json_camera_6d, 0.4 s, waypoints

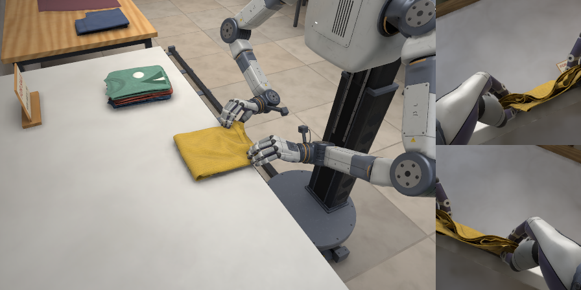R 39 -63 1062, -60 77 -20, -42 -52 -74, 3, tips 16 37 124, 20 56 125, 5 54 125, -13 49 122, -28 50 109. L 105 30 957, -90 36 26, 42 52 74, 4, tips 15 -35 124, 21 -54 125, 4 -54 126, -13 -49 122, -27 -50 109. Base. Camera 685, 0 -74 -67
{"right": {"position": [0.039, -0.063, 1.062], "rotation": [0.679, 0.363, -0.639, -0.421, -0.520, -0.743], "gripper": 0.003, "thumb": [0.016, 0.037, 0.124], "index": [0.020, 0.056, 0.125], "middle": [0.005, 0.054, 0.125], "ring": [-0.013, 0.049, 0.122], "little": [-0.028, 0.050, 0.109]}, "left": {"position": [0.105, 0.030, 0.957], "rotation": [-0.130, -0.776, 0.617, 0.422, 0.520, 0.743], "gripper": 0.004, "thumb": [0.015, -0.035, 0.124], "index": [0.021, -0.054, 0.125], "middle": [0.004, -0.054, 0.126], "ring": [-0.013, -0.049, 0.122], "little": [-0.027, -0.050, 0.109]}, "base": [0.000, 0.000, 0.000]}

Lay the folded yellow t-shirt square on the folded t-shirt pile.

{"right": {"position": [0.033, -0.071, 1.050], "rotation": [0.663, 0.345, -0.665, -0.498, -0.460, -0.735], "gripper": 0.000, "thumb": [0.017, 0.056, 0.116], "index": [0.020, 0.043, 0.120], "middle": [0.004, 0.048, 0.122], "ring": [-0.012, 0.049, 0.122], "little": [-0.028, 0.050, 0.109]}, "left": {"position": [0.098, 0.022, 0.946], "rotation": [-0.147, -0.791, 0.594, 0.498, 0.460, 0.735], "gripper": 0.000, "thumb": [0.015, -0.042, 0.121], "index": [0.020, -0.049, 0.123], "middle": [0.004, -0.050, 0.124], "ring": [-0.012, -0.048, 0.121], "little": [-0.027, -0.049, 0.109]}, "base": [0.000, 0.000, 0.000]}
